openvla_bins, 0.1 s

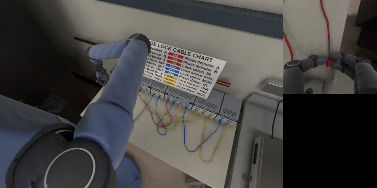R -301 -78 1268, 6 54 84, -92 -30 26, 8, tips 0 -18 158, 15 10 160, -15 15 159. Base. Camera 1001, -7 -54 -84

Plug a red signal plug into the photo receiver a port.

128 128 128 128 128 128 12 128 128 128 128 127 129 128 128 128 128 128 128
